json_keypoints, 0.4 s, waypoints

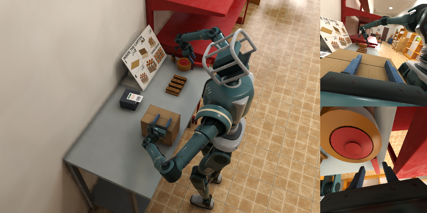R 382 -540 935, -54 -7 -84, 13 -99 -1, 50. L 346 132 1039, -4 -100 -2, -100 4 0, 66. Base. Camera -48 1089 2432, 25 -58 -78, -92 -39 -1
{"right": {"points": [446.8, -531.8, 1035.3, 377.3, -505.4, 934.9, 386.5, -574.4, 934.5]}, "left": {"points": [350.6, 252.0, 1040.8, 302.5, 133.9, 1038.5, 388.8, 130.4, 1038.7]}, "base": [0.0, 0.0, 0.000]}

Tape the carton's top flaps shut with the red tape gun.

{"right": {"points": [446.3, -532.4, 1034.7, 377.0, -504.7, 933.9, 386.8, -576.7, 933.7]}, "left": {"points": [350.9, 253.0, 1036.4, 303.4, 134.7, 1032.6, 389.6, 131.6, 1033.1]}, "base": [0.0, 0.2, 0.000]}
